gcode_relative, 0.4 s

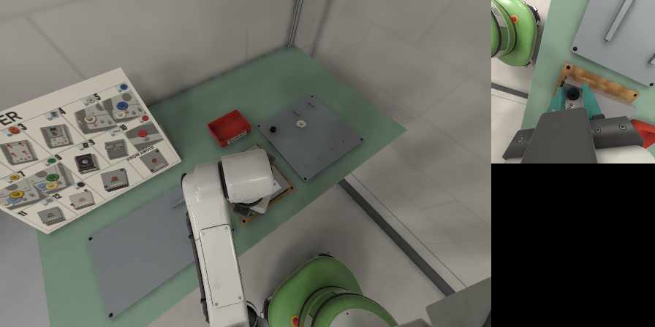R 580 95 53, 0 0 -100, 83 55 0, 34. Base. Head -34 64. Camera 493 160 541, 36 -25 -90, -57 -82 0

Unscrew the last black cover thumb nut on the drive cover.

G91 G1 X-0.4 Y-0.6 Z0.7 A0.1 B0.0 C-3.7 S34.1
